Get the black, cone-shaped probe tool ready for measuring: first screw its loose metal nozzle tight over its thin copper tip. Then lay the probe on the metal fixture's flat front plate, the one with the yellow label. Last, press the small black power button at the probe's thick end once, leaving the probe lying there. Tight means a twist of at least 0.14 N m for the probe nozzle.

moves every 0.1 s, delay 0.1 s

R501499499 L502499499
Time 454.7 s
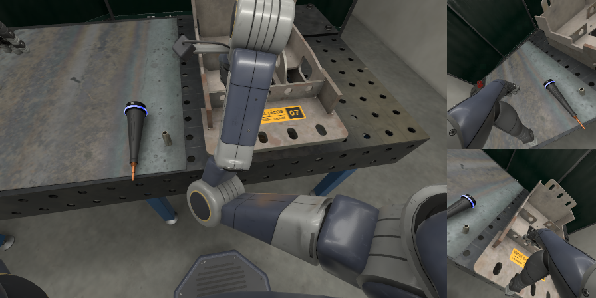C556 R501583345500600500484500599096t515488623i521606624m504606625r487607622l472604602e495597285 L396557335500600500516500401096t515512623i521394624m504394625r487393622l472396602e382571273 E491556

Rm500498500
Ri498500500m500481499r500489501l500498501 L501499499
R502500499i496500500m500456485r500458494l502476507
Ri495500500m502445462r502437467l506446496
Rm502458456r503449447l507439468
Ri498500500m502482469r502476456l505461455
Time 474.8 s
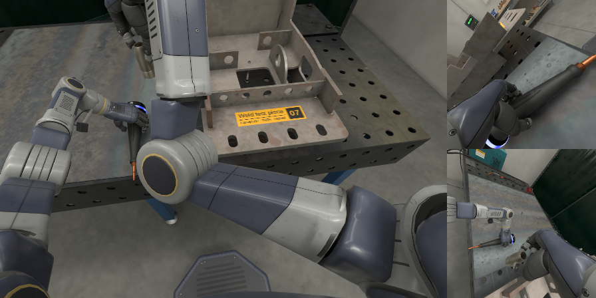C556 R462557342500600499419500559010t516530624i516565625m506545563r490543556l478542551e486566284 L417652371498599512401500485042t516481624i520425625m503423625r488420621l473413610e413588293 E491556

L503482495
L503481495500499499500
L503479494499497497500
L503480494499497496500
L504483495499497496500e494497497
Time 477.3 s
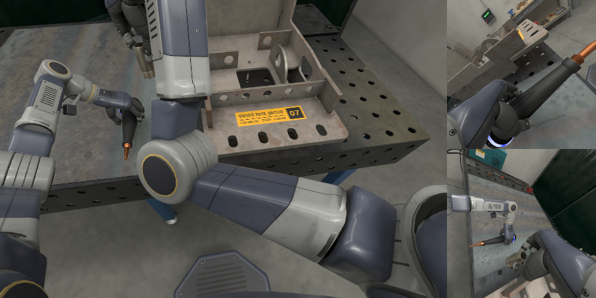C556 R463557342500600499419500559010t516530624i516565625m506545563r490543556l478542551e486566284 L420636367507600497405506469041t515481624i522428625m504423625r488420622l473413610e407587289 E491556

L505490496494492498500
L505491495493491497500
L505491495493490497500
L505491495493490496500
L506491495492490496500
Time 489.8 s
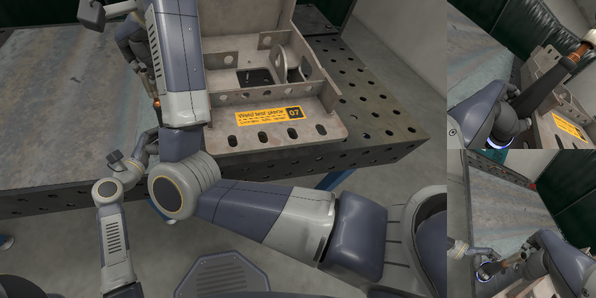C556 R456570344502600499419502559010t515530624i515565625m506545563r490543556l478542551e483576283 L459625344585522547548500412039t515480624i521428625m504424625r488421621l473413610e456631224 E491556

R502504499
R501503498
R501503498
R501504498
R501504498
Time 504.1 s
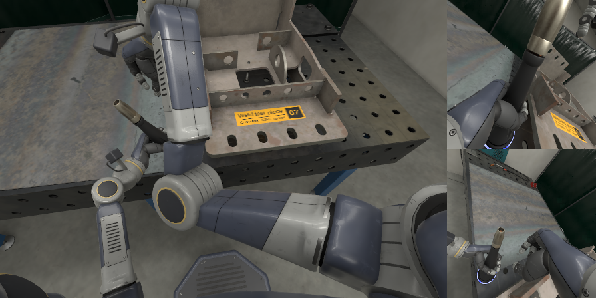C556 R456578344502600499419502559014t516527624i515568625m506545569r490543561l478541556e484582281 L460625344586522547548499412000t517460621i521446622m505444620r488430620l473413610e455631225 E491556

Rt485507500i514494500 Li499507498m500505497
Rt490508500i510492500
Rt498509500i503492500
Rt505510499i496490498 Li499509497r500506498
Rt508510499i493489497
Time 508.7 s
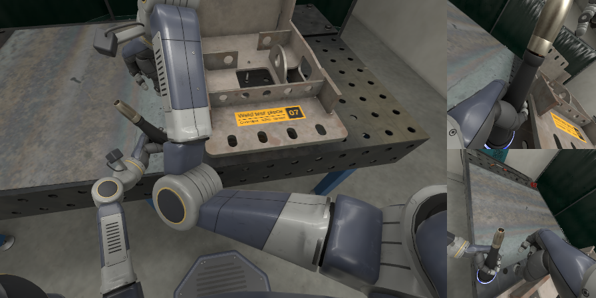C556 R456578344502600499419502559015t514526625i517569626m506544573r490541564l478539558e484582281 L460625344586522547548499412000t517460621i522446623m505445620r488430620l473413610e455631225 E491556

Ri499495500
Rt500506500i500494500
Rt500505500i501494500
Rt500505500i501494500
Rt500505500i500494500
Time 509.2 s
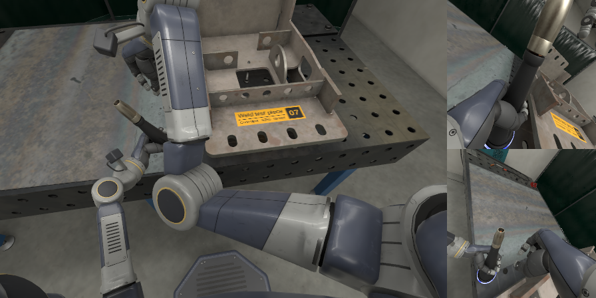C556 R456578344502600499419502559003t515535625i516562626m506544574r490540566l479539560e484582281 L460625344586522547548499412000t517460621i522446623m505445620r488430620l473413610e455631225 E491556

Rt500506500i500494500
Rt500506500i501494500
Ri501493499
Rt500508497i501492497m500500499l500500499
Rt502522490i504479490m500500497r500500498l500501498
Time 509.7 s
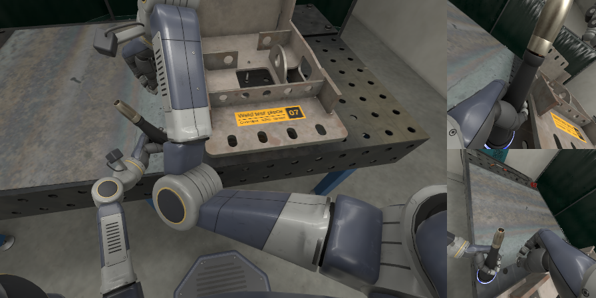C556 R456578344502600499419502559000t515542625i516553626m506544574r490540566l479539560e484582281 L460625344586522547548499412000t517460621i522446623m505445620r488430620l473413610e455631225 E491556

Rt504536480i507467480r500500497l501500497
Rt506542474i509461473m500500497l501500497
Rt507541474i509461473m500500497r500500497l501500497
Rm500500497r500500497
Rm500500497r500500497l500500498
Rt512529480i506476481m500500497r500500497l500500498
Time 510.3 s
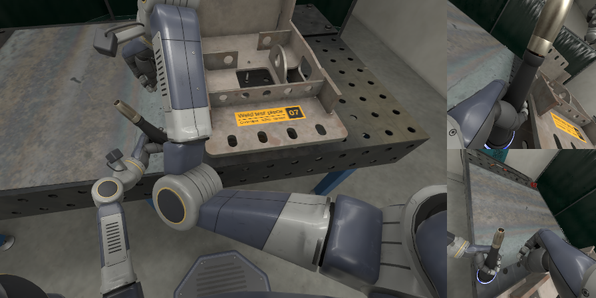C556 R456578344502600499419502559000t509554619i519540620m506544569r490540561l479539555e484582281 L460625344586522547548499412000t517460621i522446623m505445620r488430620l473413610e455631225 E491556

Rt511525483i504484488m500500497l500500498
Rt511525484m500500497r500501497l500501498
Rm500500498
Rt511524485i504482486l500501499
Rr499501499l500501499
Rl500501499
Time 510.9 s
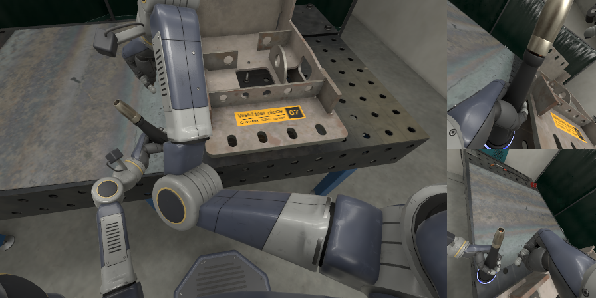C556 R456578344502600499419502559000t509558617i520535617m506548567r490541557l478541551e484582281 L460625344586522547548499412000t517460621i522446623m505445620r488430620l473413610e455631225 E491556

Rr499501499l500501499
Rt511524484r500501499
Rr500502499
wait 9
R501500499500502500500
R501500499500503500500
R500500499501504500500
R500499499501504500500
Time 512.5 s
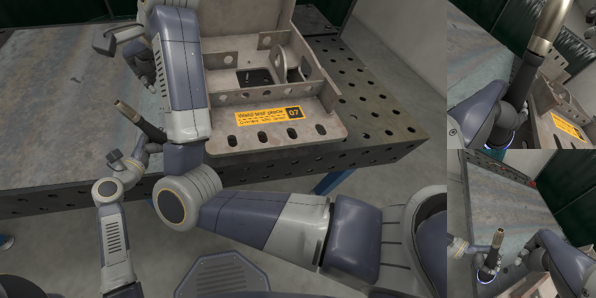C556 R456578344502600499421502561000t509559617i520535617m506548567r490543556l478542551e484582280 L460625344586522547548499412000t517460621i522446623m505445620r488430620l473413610e455631225 E491556

R500499499500504500500
R501499500500503500500
R501500499500503500500
R501500499500504500500
R500499499500504500500
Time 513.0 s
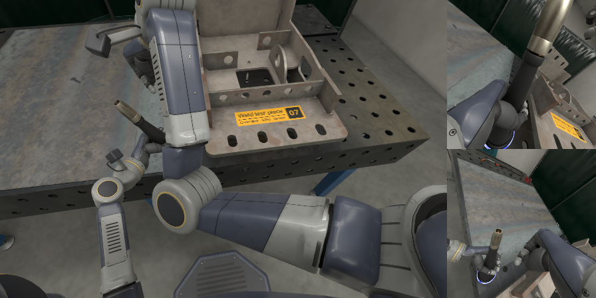C556 R456578344502600499425502566000t509559617i520535617m506548567r490543556l478542551e484583279 L460625344586522547548499412000t517460621i522446623m505445620r488430620l473413610e455631225 E491556

R500499499500504500500
R500499499501504500500
R501500499501504500500
R501500499500503500500
R501500499500503500500
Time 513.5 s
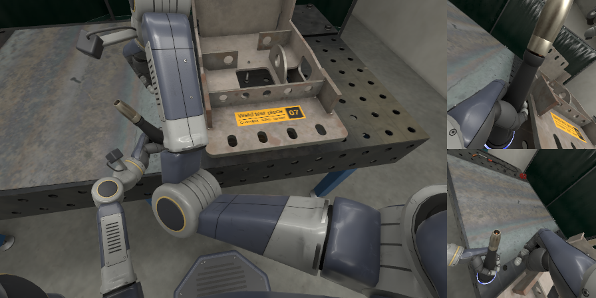C556 R456578344502600500431502572000t509559617i520535617m506548567r490543556l478542551e483584278 L460625344586522547548499412000t517460621i522446623m505445620r488430620l473413610e455631225 E491556

R501499500500504500500
R500499500500504500500
R500500499500504500500
R501500499500504500500
R501499499500504500500
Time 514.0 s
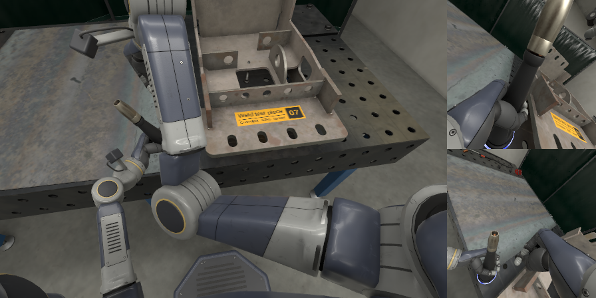C556 R456578344502600499436502577000t509559617i520535617m506548567r490543556l478542551e483584278 L460625344586522547548499412000t517460621i522446623m505445620r488430620l473413610e455631225 E491556

R500499499500503500500
R500500499500503500500
R500500499500504500500
R501500499501504499500
R501500499501504499500
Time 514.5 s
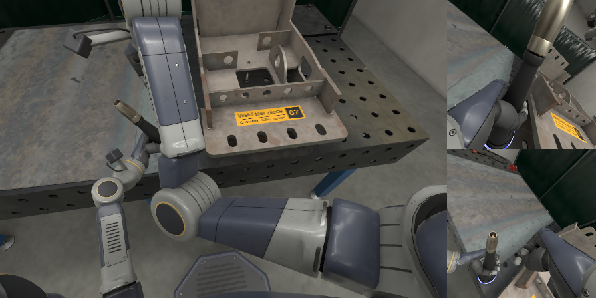C556 R456578344502600499441502581000t509559617i520534617m506548567r490543556l478542551e483584277 L460625344586522547548499412000t517460621i522446623m505445620r488430620l473413610e455631225 E491556

R501499499500504500500
R501499499500504500500
R500499499500503500500
R500500499
hold
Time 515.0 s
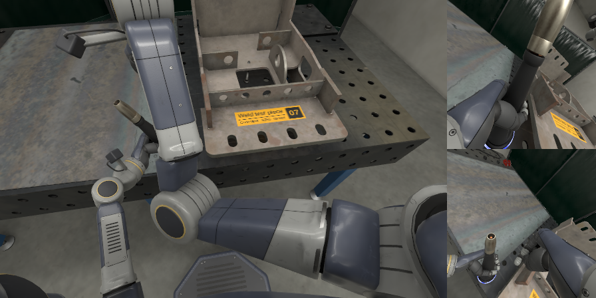C556 R456578344503600500447502585000t509559617i520535617m506548567r490543556l478542551e483584276 L460625344586522547548499412000t517460621i522446623m505445620r488430620l473413610e455631225 E491556

hold
Rm500499499
Rt510516490i503489492m500498500r500499501l500500501
Rt507491503i498512504m500497502r500498503l501499503
Rt504467507i496532508m500496505r500497508l501498507
Rt504468507i496537508m500498504r500499505l500498505
Rt504467505i496534507m500499504r500499503l500499503
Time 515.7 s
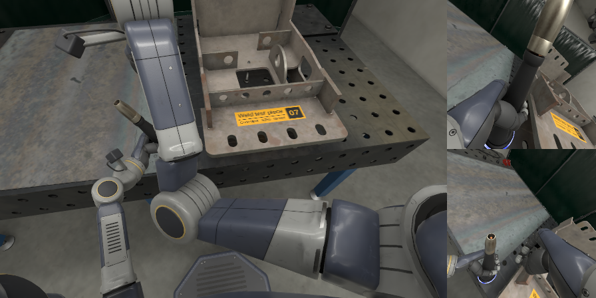C556 R456578344503600500448502585000t508546620i518546620m506545571r490541561l479540556e483585276 L460625344586522547548499412000t517460621i522446623m505445620r488430620l473413610e455631225 E491556

Rt505481502i498518502m500499503r500500502l500500502
hold
Rr500500502
Rr500500502l501500501
Rr500500502
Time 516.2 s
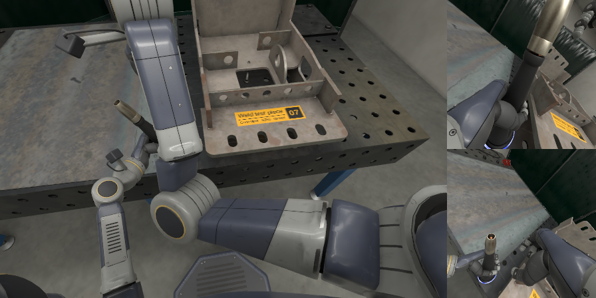C556 R456578344503600500447502585026t515518624i515575625m506544574r490540565l479539559e483585276 L460625344586522547548499412000t517460621i522446623m505445620r488430620l473413610e455631225 E491556

hold
Rl500500501
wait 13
R501499499500493500500
R501500499500487500500
R501500500500485501500
R501500500499484501500
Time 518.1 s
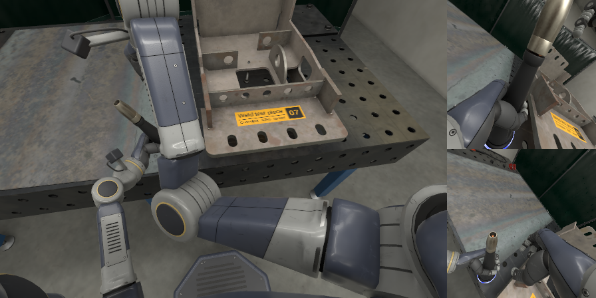C556 R456578344503600500439502579026t515518624i515575625m506544574r490540566l479539560e483584277 L460625344586522547548499412000t517460621i522446623m505445620r488430620l473413610e455631225 E491556

R501499499499484500500
R501499499500484500500
R500499499500484500500
R500500499499484500500
R500500499499484501500
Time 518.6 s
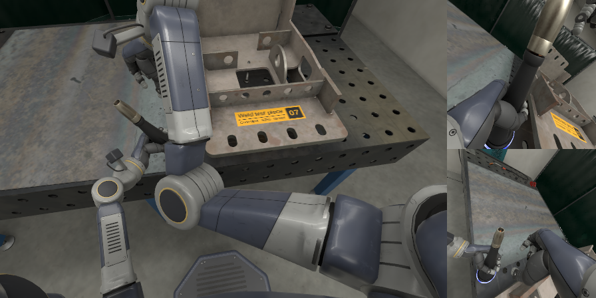C556 R456578344503600500418503557026t515518624i515575625m506544574r490540566l479539560e484582282 L460625344586522547548499412000t517460621i522446623m505445620r488430620l473413610e455631225 E491556

R501500500500484501500
R501499500500484500500e501492508
R501499499499485500500
R501499499500491500500
hold
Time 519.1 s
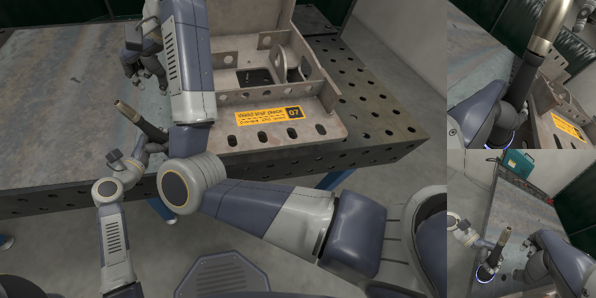C556 R456578344503600500404503528026t515518624i515575625m506544574r490540566l479539560e485578287 L460624344586522547548499412000t517460621i522446623m505445620r488430620l473413610e455631225 E491556

hold
Rt500504500i500496500
Rt500505500
Ri500496500
Rt500504500i500496500
Rt500504500i500496500
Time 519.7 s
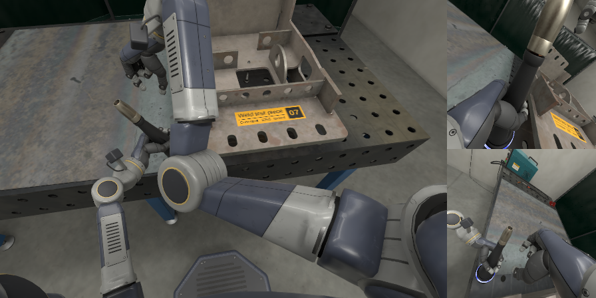C556 R456578344503600500404503527020t515522624i515572625m506544574r490540566l479539560e485579287 L460624344586522547548499412000t517460621i522446623m505445620r488430620l473413610e455631225 E491556

Ri500496500
Rt500504500i500495500
Rt500504500
Rt500504500i500495500
Rt500504500i500495500
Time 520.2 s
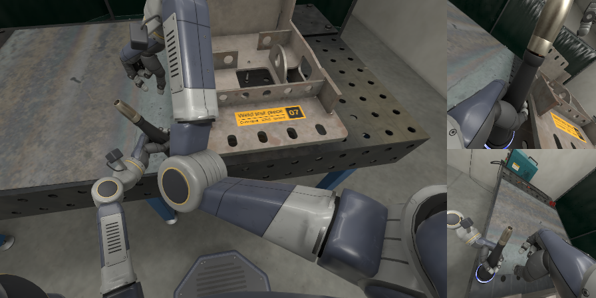C556 R456578344503600500404503528012t515528624i516565625m506544574r490540566l479539560e485579287 L460624344586522547548499412000t517460621i522446623m505445620r488430620l473413610e455631225 E491556

Rt500504500i500495500
Rt500504500i500495500
Rt500504500i501495500
Rt500504500i501495500
Rt500504500i501495500
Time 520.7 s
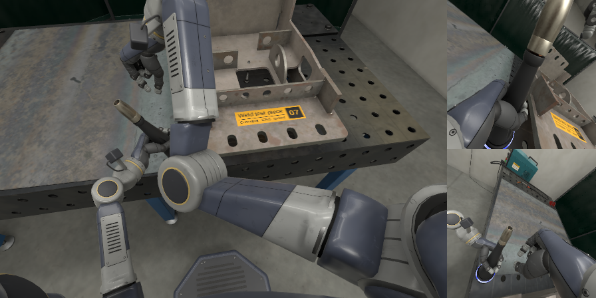C556 R456578344503600500404503528002t515534624i516558626m506544574r490540566l479539560e485579287 L460624344586522547548499412000t517460621i522446623m505445620r488430620l473413610e455631225 E491556

Rt499504500i500495500
Rt499504500i500495500
Rt500504500
Rt500504500
Rt501505498i501495498
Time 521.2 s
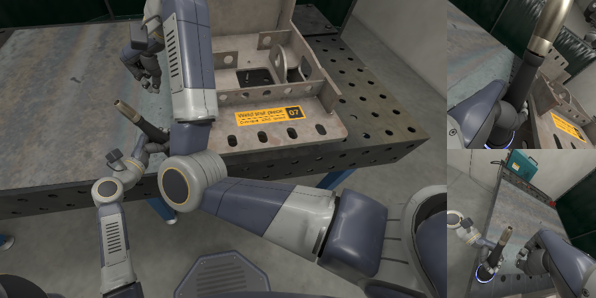C556 R456578344503600500404503528000t515539625i517551626m506544574r490540566l479539560e485579287 L460624344586522547548499412000t517460621i522446623m505445620r488430620l473413610e455631225 E491556

Rt502519492i503482492m500500498r500500498l500500498
Rt502518493i503484493m500500497r500500497l500500497
Rt504529487i505475486m500500497r500500497
Rt507542475i508461472m500500497r500500497l501501497
Rm500500497r500500497
Rm500500497r500500497l501501498
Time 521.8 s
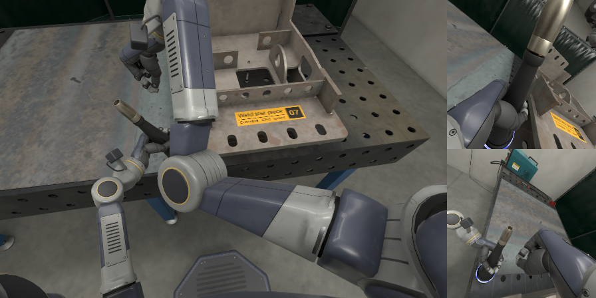C556 R456578344503600500404503528000t512542624i517549625m506544571r490540563l479540557e485579287 L460624344586522547548499412000t517460621i522446623m505445620r488430620l473413610e455631225 E491556

Rm500500497r500500497l500500498
Rt511524484i504481485m500500497l500500498
Rt511523486i504484487m500500497r500501497l500500498
Rm500500497l500501498
Rt510516492i503488491
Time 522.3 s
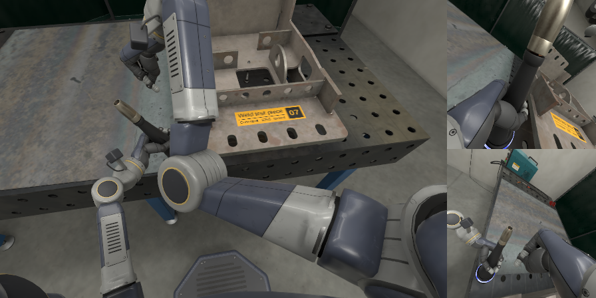C556 R456578344503600500404503528000t509558616i520531616m506547567r490541558l479540553e485579287 L460624344586522547548499412000t517460621i522446623m505445620r488430620l473413610e455631225 E491556

Rt510519488i503486489m501499498r500501499l500501499
Ri502490492
Rt509518489i502490492r499501499
Rt509518489i503487489m500499499r499501499l500500499
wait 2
Rt508517489
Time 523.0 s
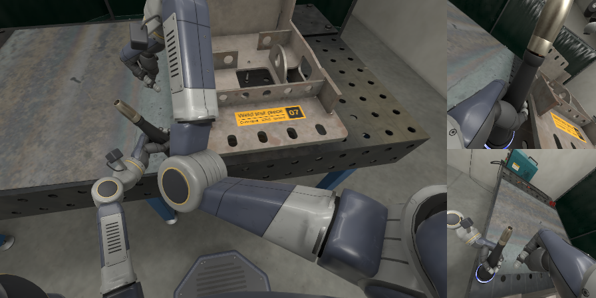C556 R456578344503600500404503528000t511562615i521527614m506550568r490543556l478542551e485579287 L460624344586522547548499412000t517460621i522446623m505445620r488430620l473413610e455631225 E491556

Rm500498499
hold
hold
Rm500498499
Ri503488490
Rt507515490
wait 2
R500500499500501500500
R500500499500502500500
R500499499500503500500
R501499499500504500500
R501500499500504500500
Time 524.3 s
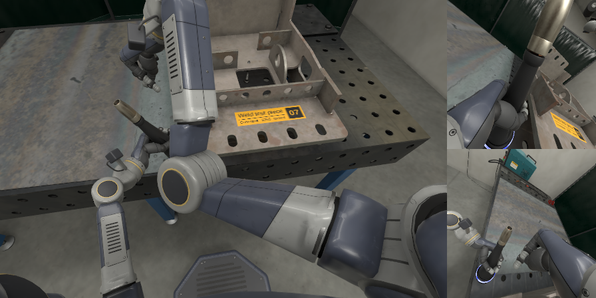C556 R456578344503600500405503530000t512563614i521527614m506550568r490543556l478542551e485579286 L460624344586522547548499412000t517460621i522446623m505445620r488430620l473413610e455631225 E491556

R500500499500504500500
R500500499500504500500
R501500499500504500500
R501499499500503500500
R500499499500503500500
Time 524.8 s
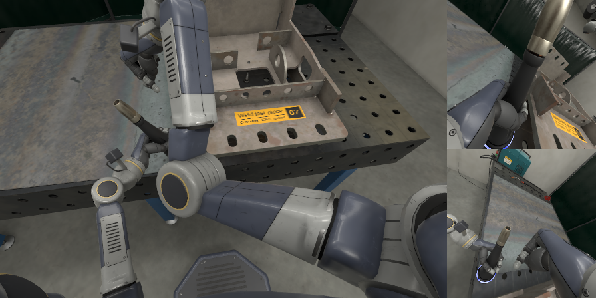C556 R456578344503600499407503538000t512563613i521526613m506550568r490543556l478542551e485580285 L460624344586522547548499412000t517460621i522446623m505445620r488430620l473413610e455631225 E491556

R500499499501504500500
R501500499501504500500
R501500499500504500500
R500499499500504500500
R500499499500503500500
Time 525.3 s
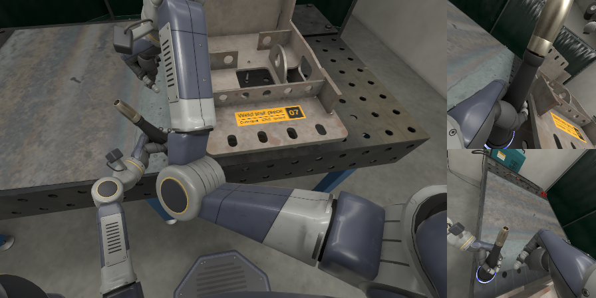C556 R456578344503600500410503544000t512563613i521526613m506550568r490543556l478542551e485581284 L460624344586522547548499412000t517460621i522446623m505445620r488430620l473413610e455631225 E491556

R501500499500503500500
R501500499500504500500
R500499499500504500500
R500499499500504500500
R501500500501504500500
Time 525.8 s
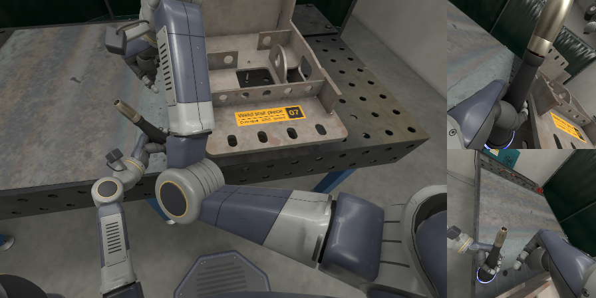C556 R456577344503600499414503550000t512563613i522526613m506550568r490543556l478542551e484581283 L460624344586522547548499412000t517460621i522446623m505445620r488430620l473413610e455631225 E491556

R501500500500504500500
R501500499500503500500
R500500499500503500500
R500500499500504500500
R500499499501504500500
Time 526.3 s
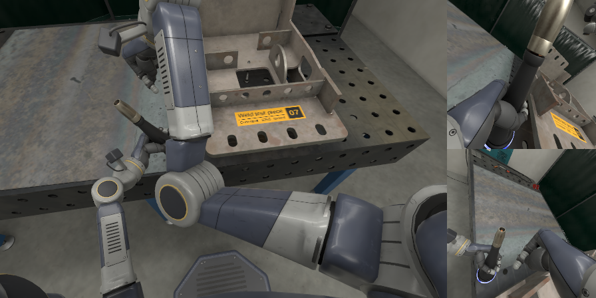C556 R456578344502600499417502556000t512563613i522526613m506550568r490543556l478542551e484582282 L460624344586522547548499412000t517460621i522446623m505445620r488430620l473413610e455631225 E491556

R501499499501504500500
R501499499500504500500
hold
R500500499500501500500
hold
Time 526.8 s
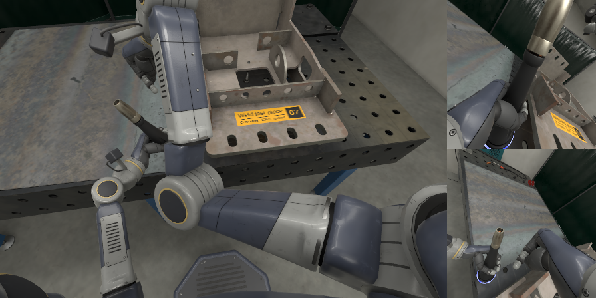C556 R456577344502600500421502562000t512563613i522526613m506550568r490543556l478542551e484583281 L460624344586522547548499412000t517460621i522446623m505445620r488430620l473413610e455631225 E491556

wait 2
Rt507510495i501494495m501498500l500500501
Rt503492504i497515507m501497502r500499502l501499503
Rt499469509i495535512m500495504r500498507l501498507
Rt502460510i494544513m500496503r500498509l501498505
Rt503464508
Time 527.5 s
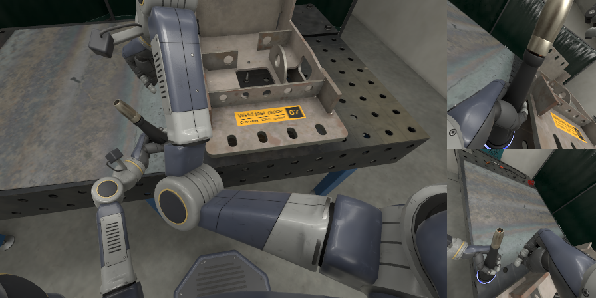C556 R456578344502600500422502562000t509550619i519540618m506546571r490541561l479540555e484583281 L460624344586522547548499412000t517460621i522446623m505445620r488430620l473413610e455631225 E491556

Rt505476504i497528505m500498503r500499503l500500502
Rt503491500i499511500r500500502
Rt502496500r500500501
Rl501500501
hold
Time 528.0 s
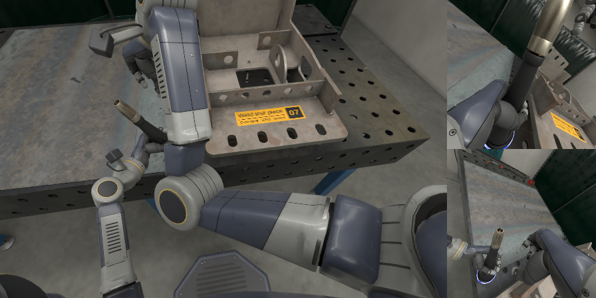C556 R456578344502600500422502562026t515519624i515575625m506544574r490540566l479539559e484583281 L460624344586522547548499412000t517460621i522446623m505445620r488430620l473413610e455631225 E491556

hold
Rl500500501
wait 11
R501499499500493500500
R501499499500486500500
R501500500500484500500
R501500500499484500500
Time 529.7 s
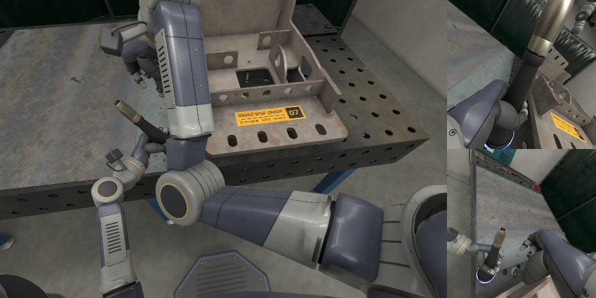C556 R456577344503600500414502551026t515518624i515575625m506544574r490540566l479539560e485582282 L460624344586522547548499412000t516460621i522446623m505445620r488430620l473413610e455631225 E491556

R501499499499484500500
R501499499500484501500
R500500499500484501500 Lt500477490i499507498
R500500499499484500500
R501499500499485500500e499487505
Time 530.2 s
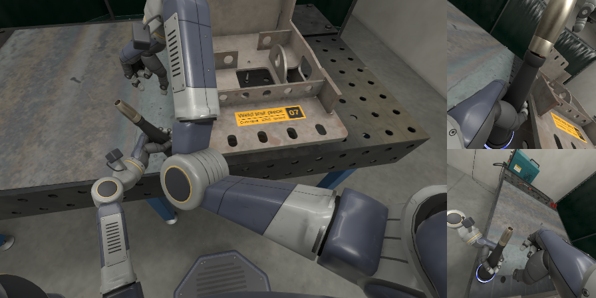C556 R456578344503600500402503522026t515518624i515575625m506544574r490540566l479539560e486579288 L459624344585522547548499413000t516460621i522446623m505445619r488430620l473413610e455631225 E491556

R501499500500485500500e490476495
R500500499500484500500e487469491 Li499509497
R500499498500485500500e490470492
R500499498500491500500
hold
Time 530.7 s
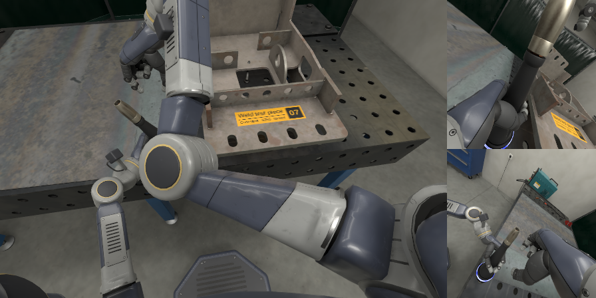C556 R456578344502600500400502494026t515518624i515575625m506544574r490540566l479539560e482567286 L459624344585522547548499412000t516460621i521446623m505445619r488430620l473413610e455631225 E491556

hold
hold
Rt500504500i500497500
Rt500505500i500496500
Rt500505500
Rt500504500i500496500
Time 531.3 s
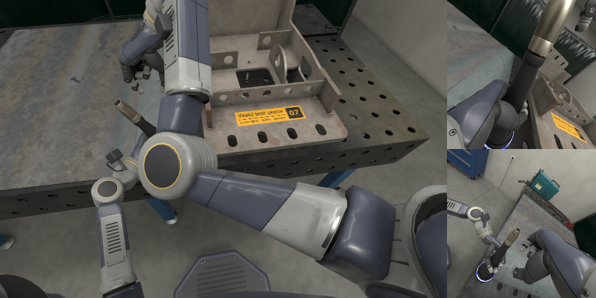C556 R456578344503600500400503493021t515522624i515572625m506544574r490540566l479539560e482566286 L459625344585522547548499412000t516460621i521446623m505445619r488430620l473413610e455631225 E491556

Rt500504500i500496500
Rt500504500
Rt500504500i499496500
Rt500505500i499496500
Rt500505500i500496500
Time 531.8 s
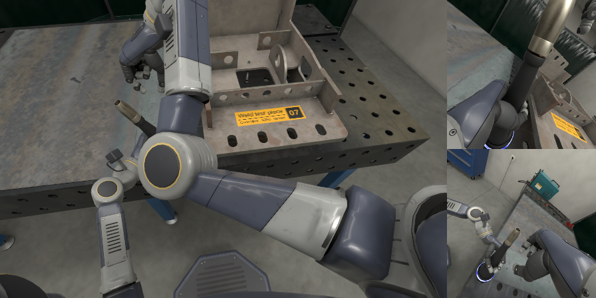C556 R456578344503600500400503493013t515528624i515568625m506544574r490540566l479539560e482566286 L459625344585522547548499412000t516460621i521446623m505445619r488430620l473413610e455631225 E491556

Rt500504500i500495500
Rt500504500i501495500
Rt500504500i500495500
Rt500505500i501495500
Rt500505500i501495500
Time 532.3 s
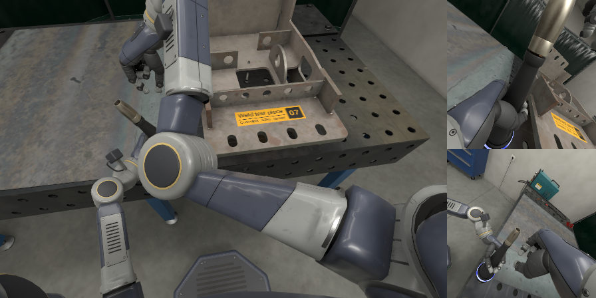C556 R456578344503600500400503493003t515534625i516561625m506544574r490540566l479539560e482566286 L459625344585522547548499412000t516460621i521446623m505445619r488430620l473413610e455631225 E491556

Rt500505500i501495500
Rt500505500i500495500
Rt500505500i500495500
Ri500495500
Rt501511496i502489496m500500499r500500499l500500499
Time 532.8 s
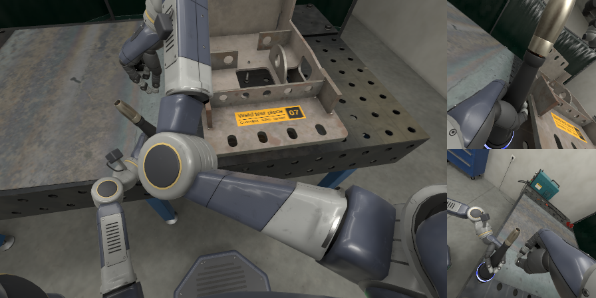C556 R456578344503600500400503493000t515541625i516554626m506544574r490540566l479539560e482566286 L459625344585522547548499412000t516460621i521446623m505445619r488430620l473413610e455631225 E491556

Rt503527488i505474487m500500497r500500497l500500497
Rt504535482i507468481l501500497
Rt503529487i505474487m500500497r500500497
Rt507543473i509459471m500500497r500500497l501501498
Rt508541475i509460473m500500497l501500498
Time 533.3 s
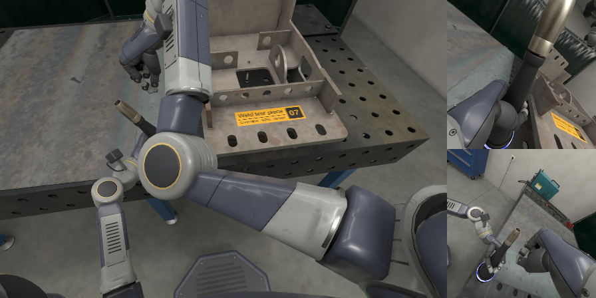C556 R456578344503600500400503493000t513544624i517552626m506544571r490540563l479539557e482566286 L459625344585522547548499412000t516460621i521446623m505445619r488430620l473413610e455631225 E491556

Rt506533482i507466480m500500497r500500497l500500498
Rt508530484i507467481m500500497r500500497l500500498
Rt508527486i506470483m500500497r500501498
Rm500501498l500501499
Rt508528485i506469483r500501499l500501499
Rt508530484i506468482r500501499
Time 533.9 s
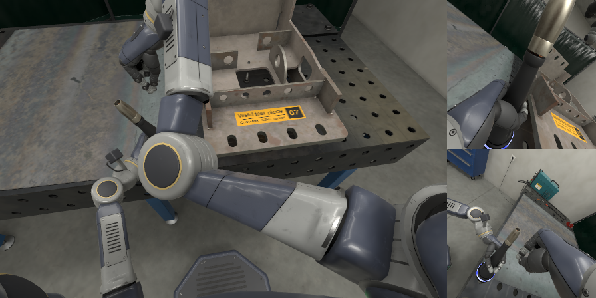C556 R456578344503600500400503493000t511545623i517551626m506545565r490542558l478541553e482566286 L459625344585522547548499412000t516460621i521446623m505445619r488430620l473413610e455631225 E491556

Rr500501499
Rt508527486i506470484r500501499
Rt508526487i505472485r500501500
Rt508525488i505473486
Rt507525488
hold
Rl501500501
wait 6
Rm500500501
hold
hold
hold
R501499499500502500500
R501499499500504500500
R501500499500504500500
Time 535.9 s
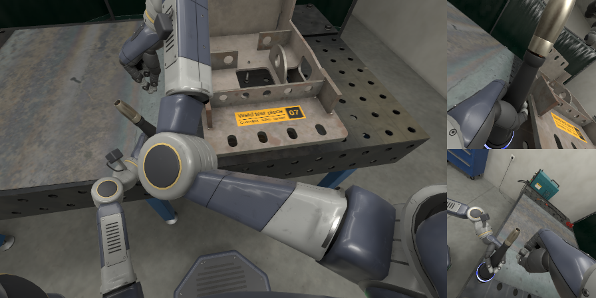C556 R456578344503600499400503494000t511545624i517551626m506545566r490542558l479541553e482566286 L459625344585522547548499412000t516460621i521446623m505445619r488430620l473413610e455631225 E491556

R501500499500504500500
R501499499500504500500
R501499499501503500500
R500500499501503500500
R500500499500504500500
